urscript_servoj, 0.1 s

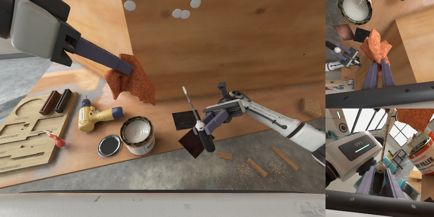R joints 47 47 -64 85 -18 100 -47, 302 -122 1066, -66 73 20, 35 53 -77, 32. L joints 127 62 -89 133 104 -62 -149, 397 96 1217, 48 -52 -70, 73 68 0, 10. Torso joints 402. Base. Head 0 51. Camera 146 -1 1365, 62 0 -78, 0 -100 0
servoj([0.8133, 0.8267, -1.1236, 1.4841, -0.3070, 1.7518, -0.8153]) # right
rq_move(192) # right
servoj([2.2110, 1.0854, -1.5474, 2.3147, 1.8190, -1.0887, -2.6089]) # left
rq_move(234) # left
set_torso([0.402])
set_base([0.000, 0.000, 0.0000])
set_head([0.0002, 0.8984])

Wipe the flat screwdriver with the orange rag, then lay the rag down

rq_move(254) # right
servoj([2.1849, 1.1644, -1.5583, 2.3150, 1.7740, -1.1104, -2.6299]) # left
rq_move(244) # left
set_base([0.000, 0.000, 0.0002])
